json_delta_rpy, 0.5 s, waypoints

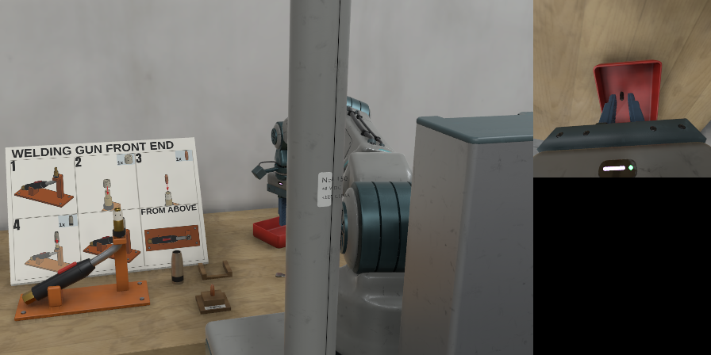R 768 -86 845, 0 0 -100, 92 39 0, 20. Base. Camera -571 330 1373, 93 -25 -28, -26 -97 1

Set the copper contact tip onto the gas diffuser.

{"arm": {"position": {"x": -65.1, "y": 54.1, "z": 27.5}, "rotation": {"roll": 0.0, "pitch": 0.3, "yaw": 1.5}, "grip": 0.17}}
